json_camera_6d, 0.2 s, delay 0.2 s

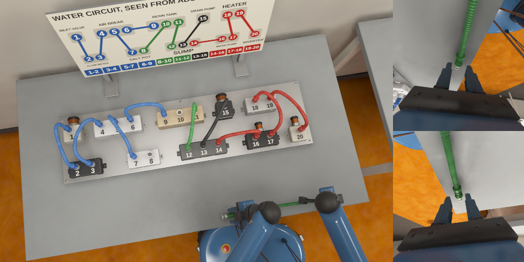R 515 261 1288, 42 13 90, -17 -96 21, 33. L 139 320 1273, -42 26 87, 16 96 -21, 33. Base. Camera 1361, 0 -21 -98
{"right": {"position": [0.515, 0.261, 1.288], "rotation": [-0.894, 0.237, 0.379, -0.166, -0.963, 0.212], "gripper": 0.033}, "left": {"position": [0.139, 0.320, 1.273], "rotation": [0.892, -0.056, 0.449, 0.164, 0.965, -0.207], "gripper": 0.033}, "base": [0.000, 0.000, 0.000]}

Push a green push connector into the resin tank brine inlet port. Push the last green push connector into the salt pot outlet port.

{"right": {"position": [0.518, 0.266, 1.316], "rotation": [-0.895, 0.237, 0.379, -0.167, -0.963, 0.210], "gripper": 0.033}, "left": {"position": [0.141, 0.327, 1.303], "rotation": [0.890, -0.052, 0.453, 0.165, 0.963, -0.212], "gripper": 0.033}, "base": [0.000, 0.000, 0.000]}
